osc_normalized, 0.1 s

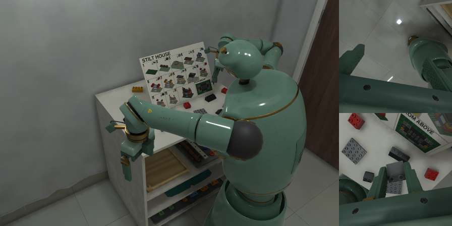R 400 -339 143, 16 12 -98, 36 -93 -6, 31. L 327 467 256, 0 0 -100, 0 -100 0, 110. Base. Camera -47 945 926, 39 -69 -61, -86 -50 2

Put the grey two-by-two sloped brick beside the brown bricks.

[0.034, 0.141, -0.013, 0.004, 0.012, -0.111, 0.63, 0.000, 0.000, 0.000, 0.000, 0.000, 0.000, -1.00, 0.000, 0.000, 0.000]
